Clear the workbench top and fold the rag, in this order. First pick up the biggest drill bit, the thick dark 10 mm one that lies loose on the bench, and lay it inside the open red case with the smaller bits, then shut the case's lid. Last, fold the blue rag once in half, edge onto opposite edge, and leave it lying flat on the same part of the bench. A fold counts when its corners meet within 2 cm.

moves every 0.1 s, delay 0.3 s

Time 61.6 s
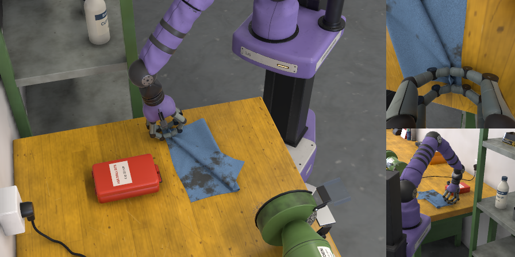C545 R481801542525597507407526472000t518492631i518506630m482507631r482495632e517683568

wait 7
R498500500
R496500501
R495500502
R496499501
hold
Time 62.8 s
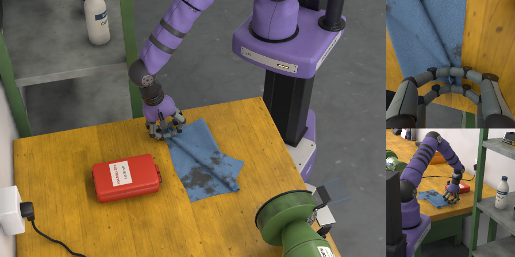C545 R480801542525597507407526472000t518492631i518506630m482507631r482495632e516683568

hold
R500500501
hold
R500500500
hold
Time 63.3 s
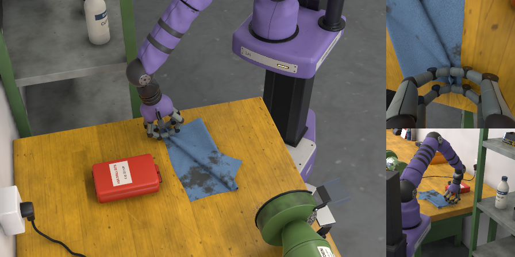C545 R479801542525597507407526472000t518492631i518506630m482507631r482495632e516683568

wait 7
Rt500510493i500485491r500516489
Rt500503496i500494495m500494495r500507494
R500499500t500492499i500508499m500507499r500492498
Rt500487500i500515500m500515500r500484499
Rt500486501i500517501m500517501r500482500
Rt500492501i500511501m500511501r500488501
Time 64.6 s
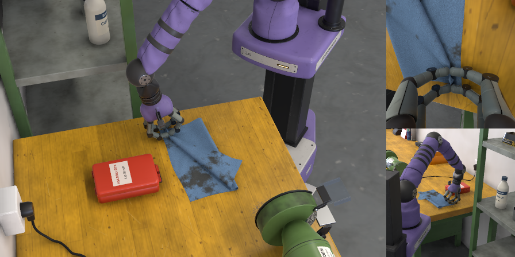C545 R479801542525597507407526472001t518490630i518507629m482507629r482494630e516683568

hold
Rt500500499r500499500
hold
hold
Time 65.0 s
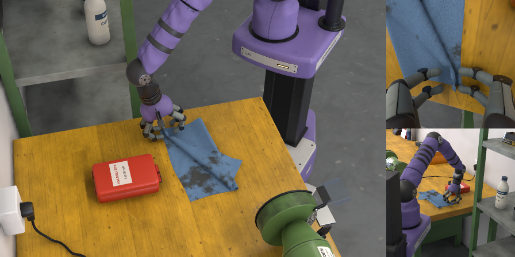C545 R479801542525597507407526472029t518477630i518522630m482523630r482478630e516683568

Rm500499500
R500498500
R500493500
R500485500
R504478499500498500500
R514476493499493502500
R525480486498489503500
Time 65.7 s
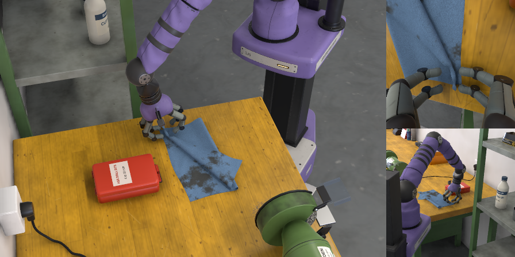C545 R479798542525597507407526472029t518478630i518522630m482522630r482478630e517681569

R536489481497484504500
R542496478497481504500
R545498477497480505500
R544499477496480505500e533489494
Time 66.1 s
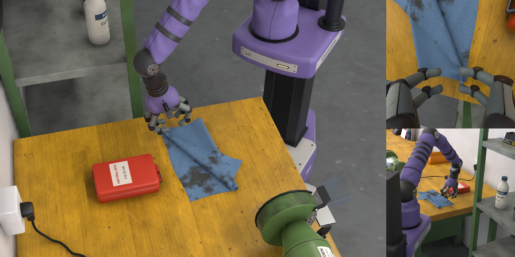C545 R490790537519598507412521457029t518478630i518522630m482522630r482478630e526673570

R544499476496480505500
R544499476496480505500
R544499477496480504500
R543500478496481504500
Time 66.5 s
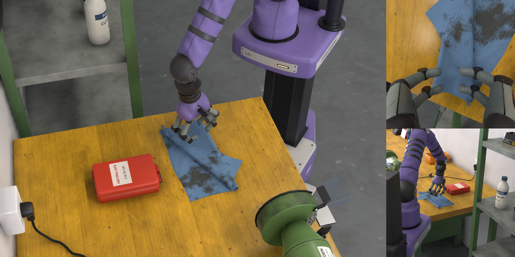C545 R509790527510599506428511431029t518478630i518522630m482522630r482478630e540668568

R538504480496482504500
R531509484497485504500
R518516491498492502500
R507519496
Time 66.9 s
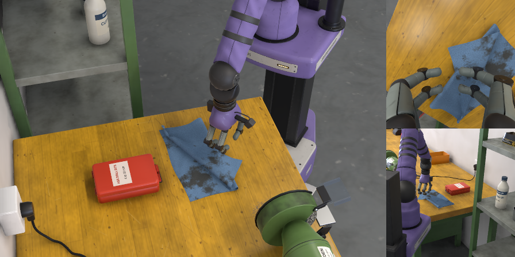C545 R526790518503600503449504414029t518478630i518522630m482522630r482478630e551666566

R501512500
R500503500500500500500
hold
hold
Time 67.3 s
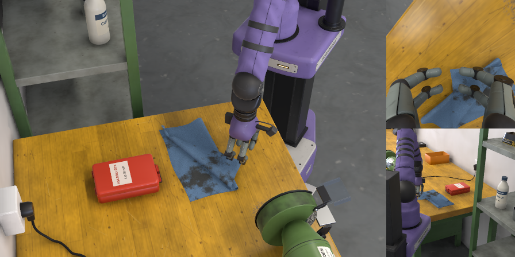C545 R532797515500600501458500409029t518478630i518522630m482522630r482478630e554670563

hold
R500502500500498500500
R501505500500497500500
R501506500500497500500
R501505500499497500500
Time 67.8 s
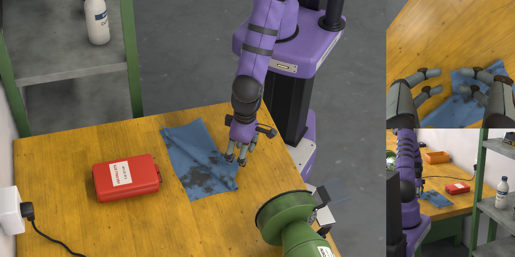C545 R532797515500600500458500409029t518478630i518522630m482522630r482478630e554670562

R500505499499497500500
R500505500500497500500
R501505500500497500500
R501505500
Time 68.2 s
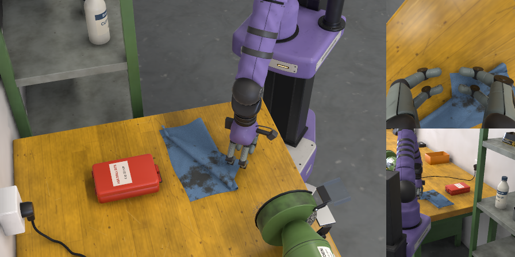C545 R533799514500600500463500407029t518478630i518522630m482522630r482478630e553671562

R500505500500499500500
R500505500
R500505500
R500505500
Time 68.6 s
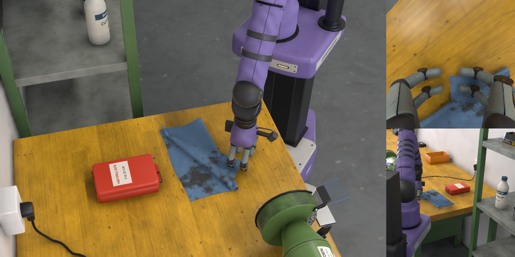C545 R533802514500600500466500406029t518478630i518522630m482522630r482478630e552673560

R500504500
R500500500i500500501m500501501
Rt500501501r500501501
hold
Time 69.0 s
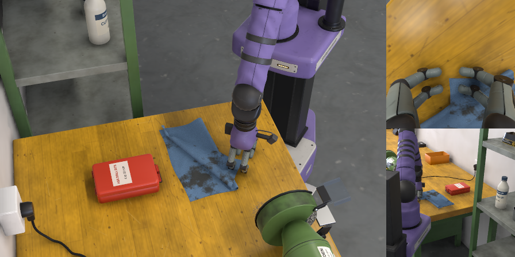C545 R533803514500600500466500406029t518478630i518522630m482521630r482478630e552674560

Rm500502501
Rm500502501
Ri500499500
Rt500501500m500500501r500501500
Rt500505500i500495500m500496501r500505500
Ri500495500
Ri500495500m500495500r500505500
R500501501t500502500i500495500m500495500r500505500
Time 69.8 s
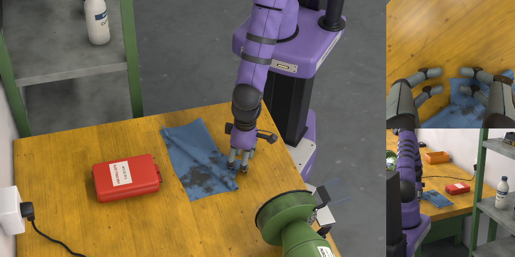C545 R533803514500600500466500406025t518480631i518521631m482521630r482480631e552673560

R500502501t500502500i500495500m500495500r500505500
Rt500502500i500495500m500496501r500505500
Rt500503500i500495500m500496501r500505500
R500501500t500503500i500495500m500496500r500505500
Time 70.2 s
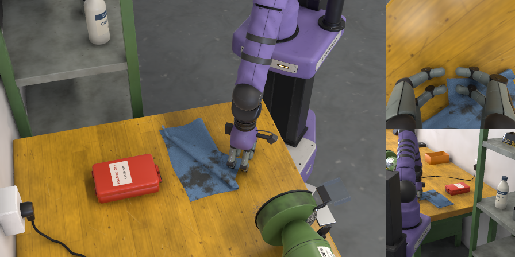C545 R533803514500600500466500406014t518484630i518514630m482514630r482487630e552673560

Rt500504500i500495500m500496500r500505500
Rt500504500i500495500m500496500r500505500
Rt500504500i500495500m500496501r500505500
R500502500t500504500i500495500m500496501r500505500
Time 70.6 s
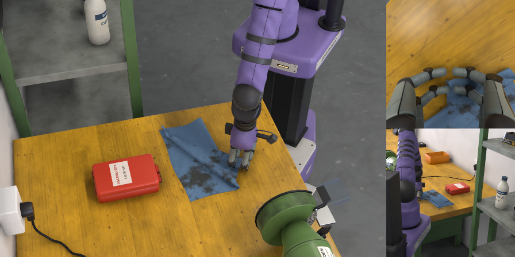C545 R533803514500600500466500406004t518488630i518508630m482510630r482492630e552673560

R500502500t500504500i500495500m500500501r500505500
Rt500504500i500495500m500501500r500501499
R500502500t500505500
Rr500500499
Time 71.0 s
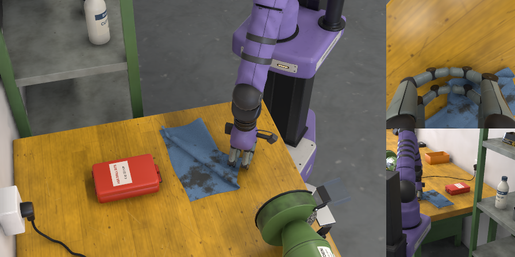C545 R533803514499600500466500406000t518492631i518505631m482509631r482493631e552673560

Rt500505499
Rt500505499
hold
R499497499501502500500t500505499
R497489496501504499500t500506499
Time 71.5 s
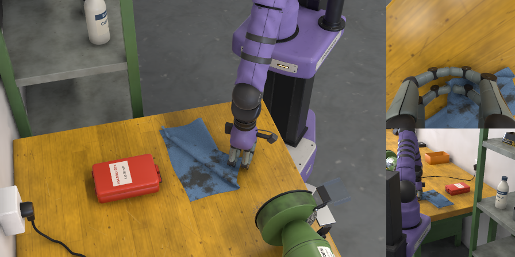C545 R533803514500600500466500406000t518493632i518505632m482510631r482493631e552673560

R494481493501506499500t500502497i500496497m500499499r500502499
R491475490502509498500t500507494i500489492m500492496r500508495
R490476488503513497500t500510492i500483488m500487493r500513492
R488479487504516497500t500512491i500481487m500484491r500516490
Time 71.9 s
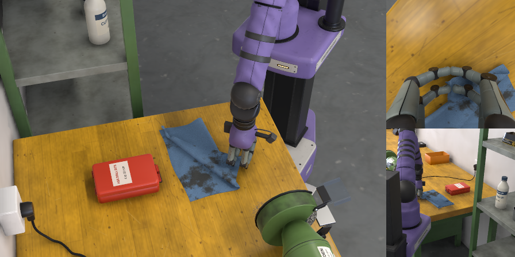C545 R531797512502600501460502408000t518494632i518506633m482510630r482493631e552672561

R487484485504517496500
R486488483503517496500
R485492483503517496500
R486494483504517496500
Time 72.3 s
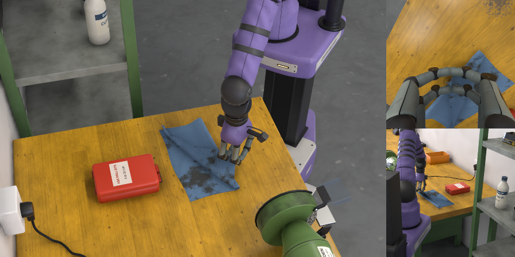C545 R527789507507600505442508419000t518494631i518505632m482508630r482494630e550673561

R485498483504517496500
R485501482503517496500
R485503482503516497500
R484506481503515497500
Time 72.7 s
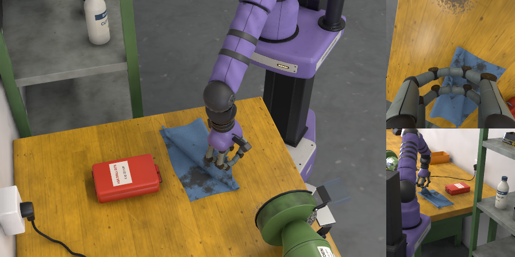C545 R520787499515599508424517438000t518494631i518505632m482508630r482494630e545681556

R482511478503514497500
R479515476502511497500
R481517477501509498500
R484516481501507499500
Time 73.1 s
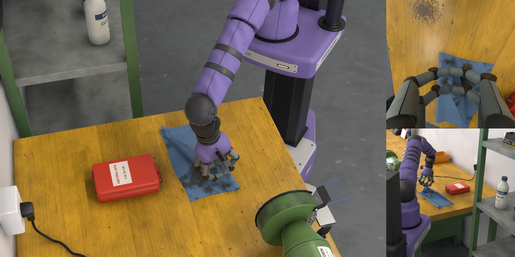C545 R512790489522597509412524460000t518494631i518505632m482508630r482494630e538695551

R490510488501504499500
hold
hold
hold
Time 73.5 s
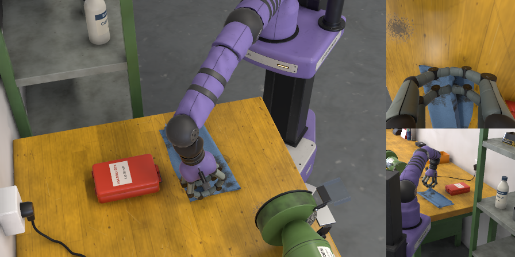C545 R507796482525596510409526468000t518494631i518505632m482508630r482494630e529716548

R500500500
hold
hold
hold
hold
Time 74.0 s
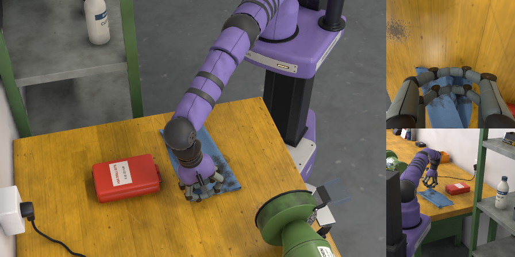C545 R507796482525596509409526468000t518494631i518505632m482508630r482495630e529716548

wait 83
R494500499498500501500
R488501497496501502500
R484501496495501502500
R484501496495500502500
R486505497495500503500
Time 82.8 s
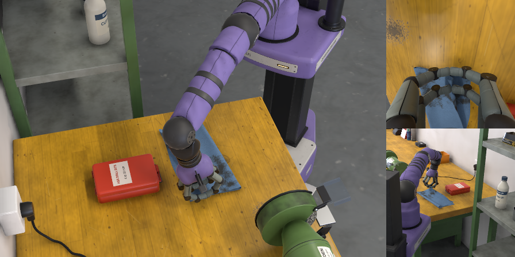C545 R504796481524597506408524468000t518494631i518505632m482508630r482495630e528716548

R488508498496500503500
R491510499497500502500
R493511500497500501500
R497507500
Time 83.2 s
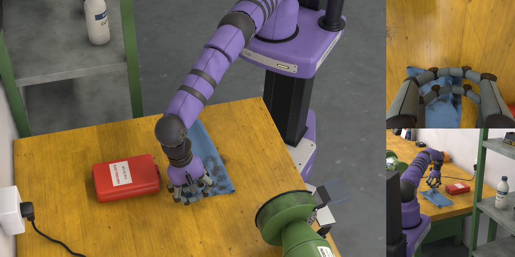C545 R498798479520598499408519467000t518494631i518505632m482508630r482495630e526716549

R499501500
hold
hold
hold
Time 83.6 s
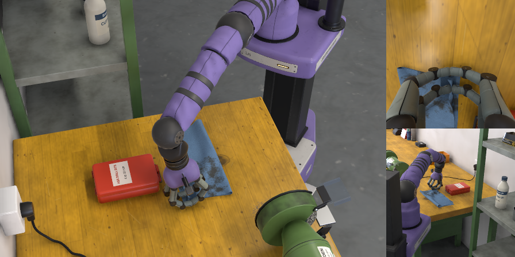C545 R496801479519598497408517466000t518494631i518505632m482508630r482495630e526716549

R500500500500500501500t500510493i500484489m500487493r500512492
R500500500500501503500t500502496i500495494m500496496r500503496
R500500500500503507500t500492499i500507498m500505500r500492500
R500499499500504510500t500489500i500512499m500508501r500489501
R501499497500504511500t500491501m500509502r500489502
R499499495500504511500t500495500m500506501r500493501
R497499494500503508500m500502500r500498500
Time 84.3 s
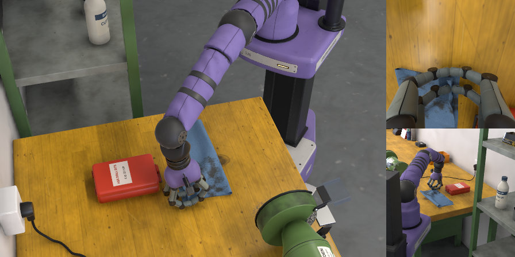C545 R496802479512599496406510469001t518490630i518507630m482510629r482491629e530711548

R495500494500502505500
R493501495
R493500495
R491500497
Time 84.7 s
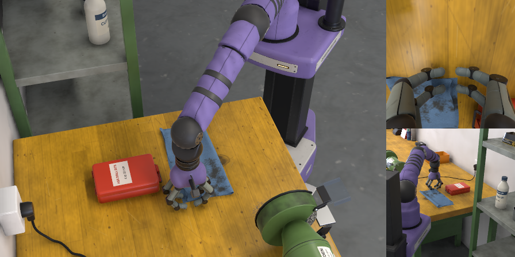C545 R495801477498600496404497474017t518483630i518516631m482517631r482483631e535710546

R492500497
R493501498
R494500499
R497498500
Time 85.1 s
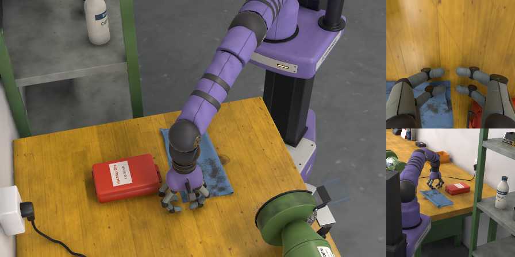C545 R491802475497600496403496474018t518483630i518517631m482517630r482483631e532716546

R499495499
R500489499
R500483501
R502476507
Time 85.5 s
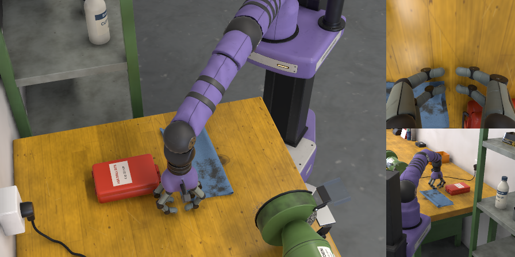C545 R489801474497600496403496474018t518483630i518517631m482517630r482483631e531718547

R503473514
R505477521
R506485526
R505490524500500500500
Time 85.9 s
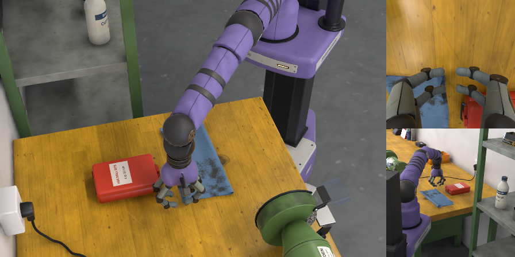C545 R489793476497600496403496474018t518483630i518517631m482517630r482483631e533707548

R504493518e510478506
R502497510
hold
R500500501
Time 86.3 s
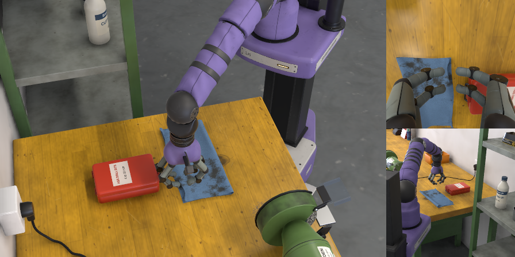C545 R491787486497600495403496474018t518483630i518517631m482517630r482483631e538691552

hold
R500499502t500498500i500503500m500502500r500498500
R497501512t500494500i500506500m500506500r500494500
R493502525501500499500i500506500
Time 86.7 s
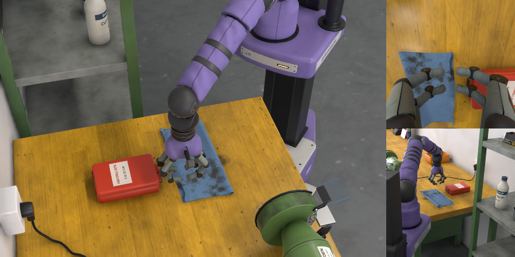C545 R492786488497600496403496474018t518483630i518517631m482517630r482483631e538691552

R489503537
R487504544501500499500
R487504548502500499500
R486504549
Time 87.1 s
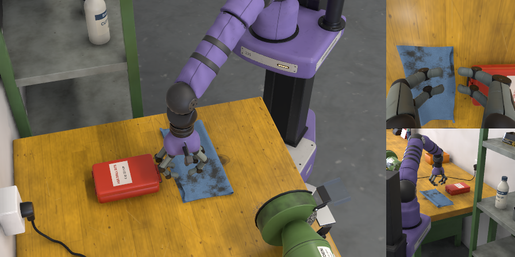C545 R489787495498600496403497474028t518478630i518522631m482522631r482478631e537685556

R486504548502501499500
R486506548
R487514543501500499500
R489521537501500499500
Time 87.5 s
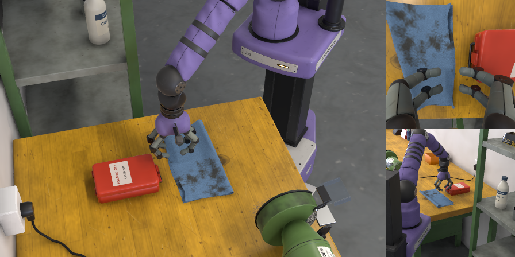C545 R483789516499600498403498474030t518477630i518523631m482523631r482477631e533676563

R492524526
R494521516
R494514508
R493507503
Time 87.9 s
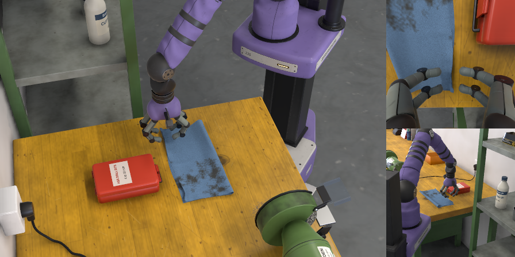C545 R478796534500600500403500475030t518477630i518523631m482523631r482477631e526676568

R492502500
R490500499
R490500499
R490501499
